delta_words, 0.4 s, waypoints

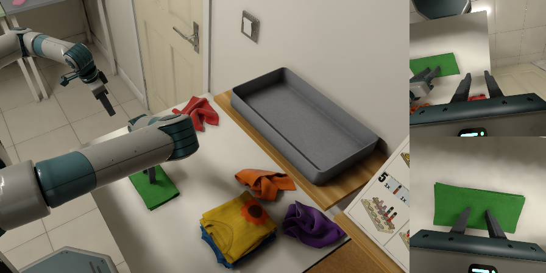R -209 1093 832, -1 100 0, -54 0 84, 46. L -364 926 1022, 18 98 11, -54 0 84, 40. Base. Camera 1115, 0 73 69, 100 0 0

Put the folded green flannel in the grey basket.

R down 5 tipaway 0 L right 0 B500500500
